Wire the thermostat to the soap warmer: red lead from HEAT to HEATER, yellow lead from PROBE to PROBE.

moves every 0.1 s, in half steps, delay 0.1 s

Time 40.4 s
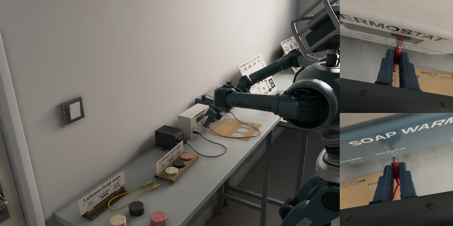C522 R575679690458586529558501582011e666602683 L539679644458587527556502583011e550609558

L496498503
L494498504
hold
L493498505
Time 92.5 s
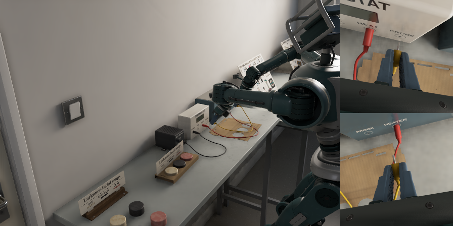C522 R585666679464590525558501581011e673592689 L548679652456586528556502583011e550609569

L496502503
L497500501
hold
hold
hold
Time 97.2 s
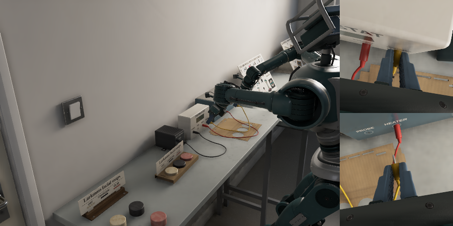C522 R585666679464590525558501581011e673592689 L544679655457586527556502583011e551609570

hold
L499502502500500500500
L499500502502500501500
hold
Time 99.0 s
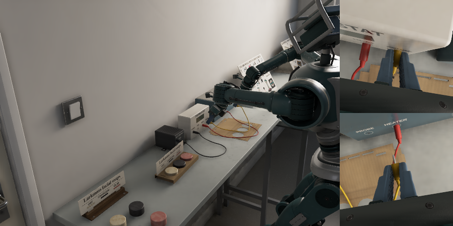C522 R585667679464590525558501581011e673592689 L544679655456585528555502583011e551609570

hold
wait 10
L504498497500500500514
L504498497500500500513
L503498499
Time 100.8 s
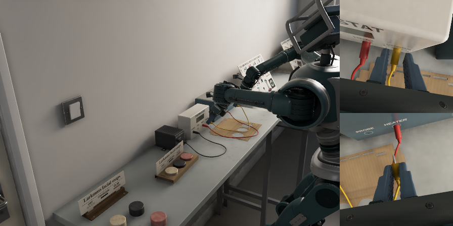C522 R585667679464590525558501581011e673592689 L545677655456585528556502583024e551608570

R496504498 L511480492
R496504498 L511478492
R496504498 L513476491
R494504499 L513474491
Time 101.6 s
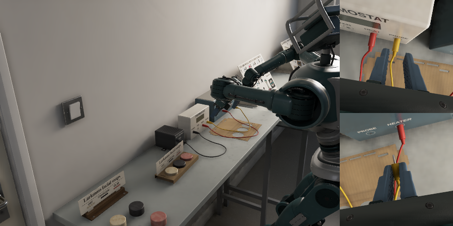C522 R582669678464590525558501581011e669593689 L551666651456585528556502583024e548601567

R487512496 L509474482500512500500
R485512495 L503476475498516499500
R484512492 L500476467498516499500
R484512492 L497476461501516498500
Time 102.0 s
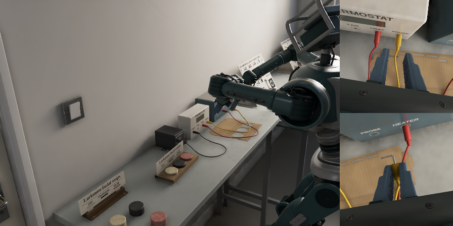C522 R578672676464590525558501581011e665594688 L552660644460585533566502575024e544597560

R481514493 L492478456501516498500
R480514495 L489480453498516499500
R481514493502500501500 L488482452498514499500e478480445
R481512493 L485484453498512499500
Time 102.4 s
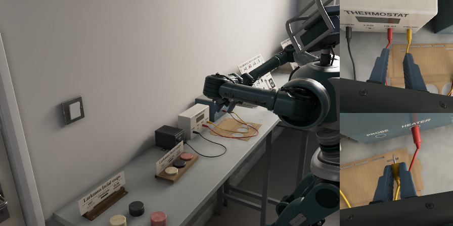C522 R575675675464590525558501581011e660596687 L550656636464586537573502568024e538593548

R483512494 L483486456498512499500
R485512495 L484488459500510500500
R487508496 L489488463500508500500
R488506497 L492490474500506500500
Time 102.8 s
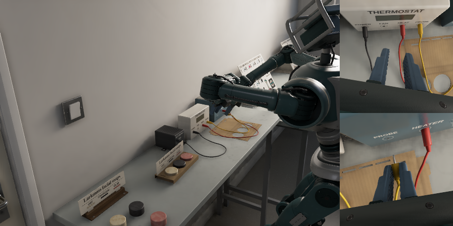C522 R571678674463590526558500581011e656597687 L546653626467586540579502562024e535592536

L495496487
hold
hold
hold
R496502503
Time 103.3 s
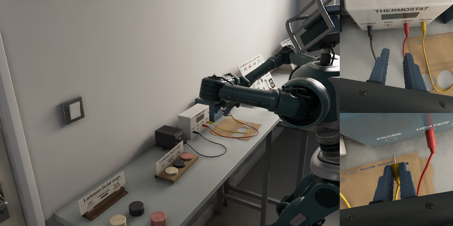C522 R570678674463589526558501581011e655597686 L546653625468586540579502561024e534592534

R492502507
R491504509
R489504508
R489504508
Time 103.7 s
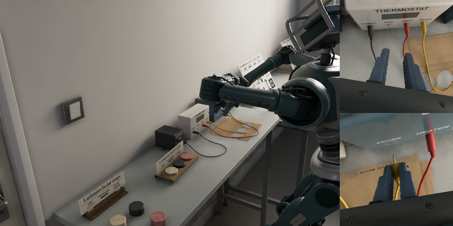C522 R569679675464590526558500581011e653598686 L546653625467586540579502561024e534592534

R489502508
R492502507
R496502505
hold
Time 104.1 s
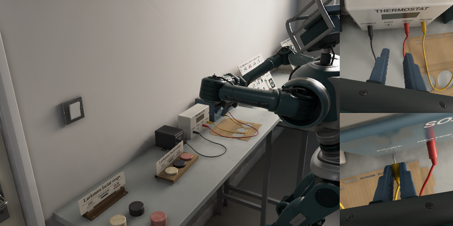C522 R567679677463590526558501581011e652598686 L546653625467586540579502561024e534592534

R499500502
hold
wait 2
R498500499
R496500498
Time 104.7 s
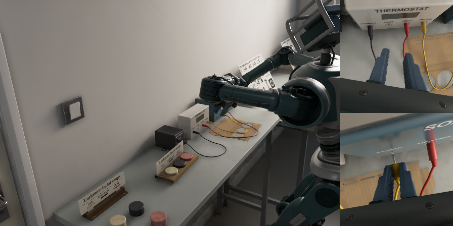C522 R566679677463589526558500581011e652598686 L546653625467586540579502561024e534592534

hold
R497502501
hold
R498500499
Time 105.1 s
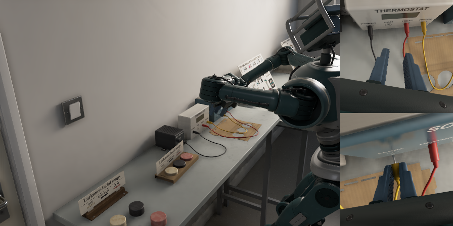C522 R566680677463589526558500581011e652598686 L546653625467586540579502561024e534592534

hold
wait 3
R499498502
hold
R499498502
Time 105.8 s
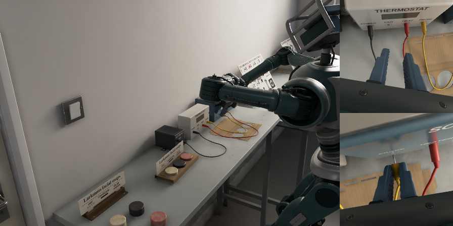C522 R566679677463589526558500581011e651598685 L546653625467586540579502561024e534592534

R499500502
R496500503
hold
hold
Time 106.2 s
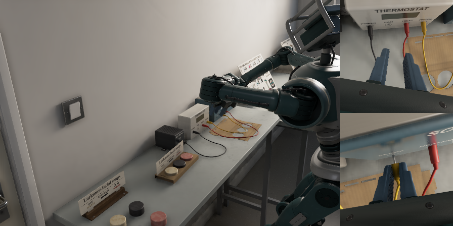C522 R565679678463589526558501581011e651598685 L546653625467586540579502561024e534592534

R499500502
hold
R496500503
hold
hold
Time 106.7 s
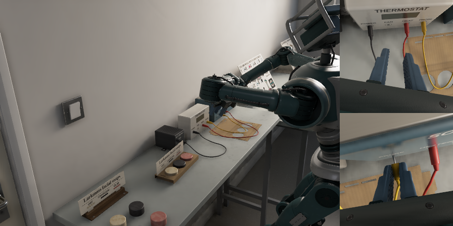C522 R565679678464590525558501581011e651599685 L546653625467586540579502561024e534592534

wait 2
R497498501
R496498503
R496498503
R495498502
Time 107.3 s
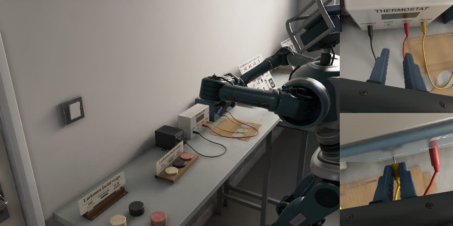C522 R565679678464590525558500581011e651599685 L546653625467586540579502561024e534592534

R494498504
R494498504
R494498504
hold
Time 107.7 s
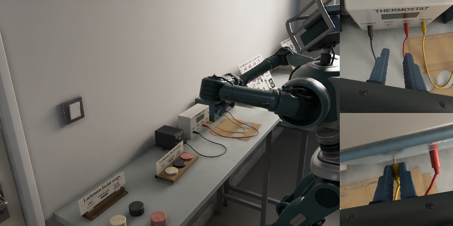C522 R564679679464590525558500581011e650599685 L546653625467586540579502561024e534592534

R495498502
R494498504
R494498504
R492498503
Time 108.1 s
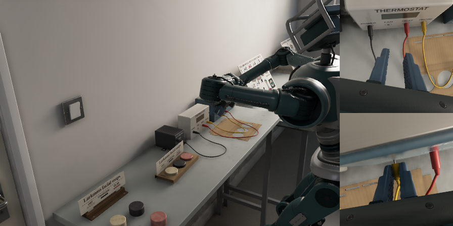C522 R564679679464590525558500581011e650599685 L546653625467586540579502561024e534592534

R491498505
R491498505
R490498506
R488498506
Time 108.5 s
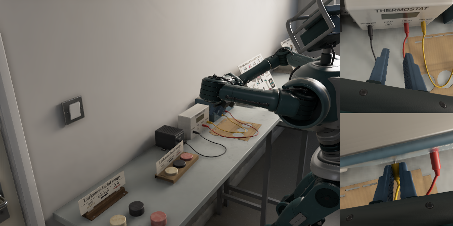C522 R563679679465590525558500581011e649599685 L546653625467586540579502561024e534592534

R488498507
R488498507
R488498506
R490498506
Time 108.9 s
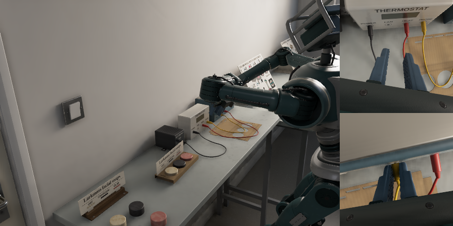C522 R563679680465590525558500581011e649599685 L546653625467586540579502561024e534592534

hold
R488498506
R488498507
hold
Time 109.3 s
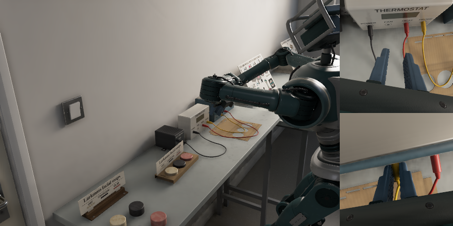C522 R563679680465590525558500581011e649599684 L546653624467586540579502561024e534592534

R485498508
R497500501501500503500
hold
hold
hold
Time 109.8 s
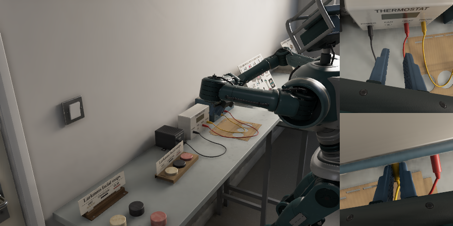C522 R563679680465590525558500581011e649599685 L546653625467586540579502561024e534592534

hold
hold
R497498501
R497498501501500503500
R498498499
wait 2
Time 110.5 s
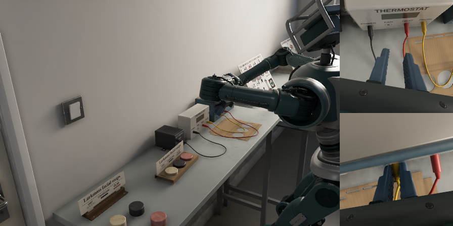C522 R563679680464590525559500581011e649599685 L546653625467586540579502561024e534592534

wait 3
R501498498
hold
hold
R500498496
hold
hold
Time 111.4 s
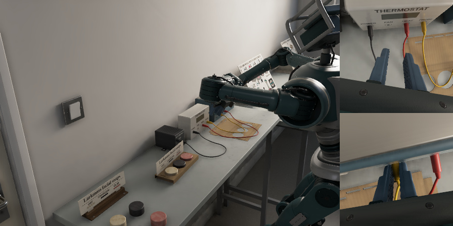C522 R563679680464590526559500581011e649599685 L546653625467586540579502561024e534592534

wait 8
R500500500500500500500
hold
hold
hold
R500500500500500500515
hold
hold
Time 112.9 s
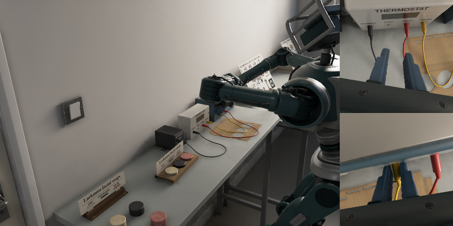C522 R562679680464590526559500581026e649599685 L546653625467586540579502561024e534592534

hold
R503498499
R504488495
R507478495500498500500
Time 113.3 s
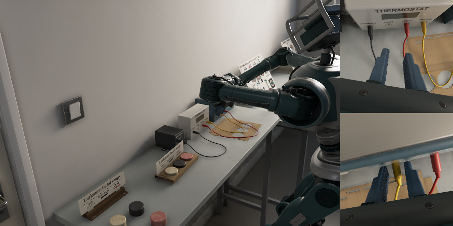C522 R563678679464590526559500581026e650598685 L546653625467586540579502561024e534592534

R508474493
R508470493
R511466490
R516466490
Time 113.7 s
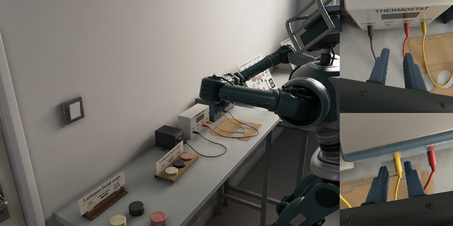C522 R566671677464590526558500581026e653595686 L546653625468586540579502561024e534592534

R517464488
R521464488500500500534
R528462489
R533464487
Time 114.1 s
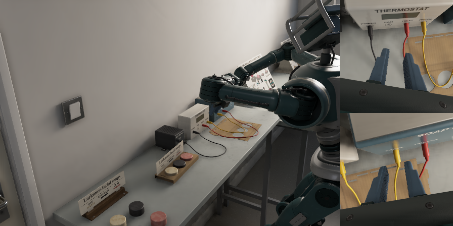C522 R570664675463589526558500581036e658591686 L546653625468586540579502561024e534592534

R536464484499500502500
R538464485
R540466486502500501500
R540470486
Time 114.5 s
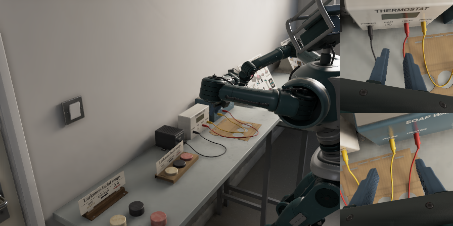C522 R579655671462589526558501582060e667588688 L546653625468586540579502561024e534592534

R541472489e539486501
R538476490
R535478492500500500500
R527482495
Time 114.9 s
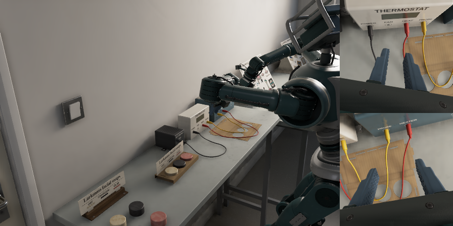C522 R588649669462589526558501582060e675586688 L546653625468586540579502561024e534592534

hold
R503498499
hold
hold
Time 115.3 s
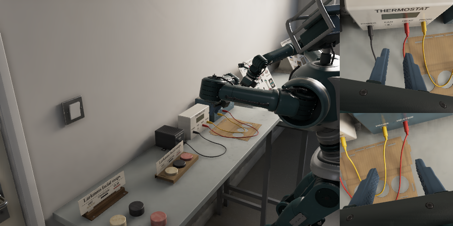C522 R589649669462589526558501582060e677586688 L546653625467586540579502561024e534592534

hold
hold
hold
hold
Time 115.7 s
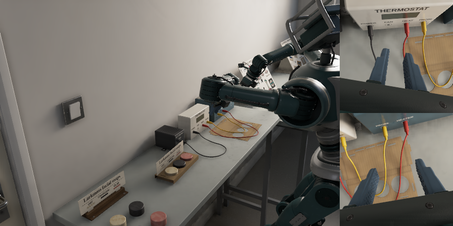C522 R589649669462589526558501581060e677586688 L546653625467586540579502561024e534592534

hold
hold
hold
hold
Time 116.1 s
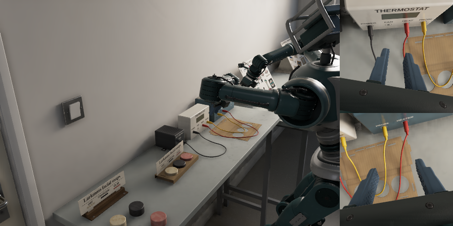C522 R589649669462589526558501581060e677586688 L546653625467586540579502561024e534592534

done
